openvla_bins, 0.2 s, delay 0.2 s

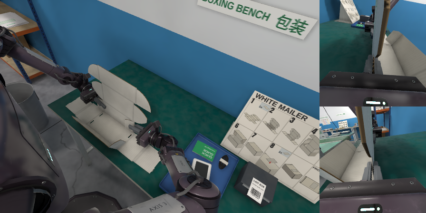R -131 94 825, -82 -34 47, 57 -53 62, 5. L -280 -5 886, 75 64 -17, -59 52 -62, 3. Base. Camera 732, 9 -67 -74

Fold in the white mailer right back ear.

128 128 128 128 128 128 10 127 128 128 127 128 128 101 128 128 128
